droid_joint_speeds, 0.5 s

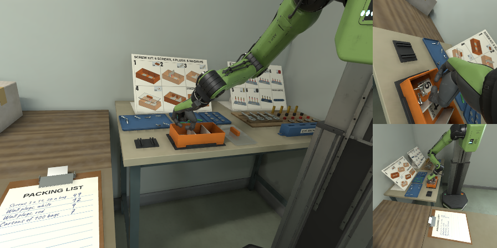R joints -32 45 123 -95 88, 248 -428 848, -19 -9 -98, 38 -93 1, 6, tips 18 32 106, 19 60 108, 7 44 65, -11 42 58. Torso joints 773. Base. Camera 624 180 1156, -49 -78 -37, -86 49 11

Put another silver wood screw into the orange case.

[-0.47, 0.76, -0.20, 0.88, -0.16, 0.92, 0.000, 0.000, 0.000, 0.000, 0.000, 0.000, -0.002, -0.002, 0.010, 0.001, 0.000, 0.011, 0.000, 0.000, 0.000, 0.000]
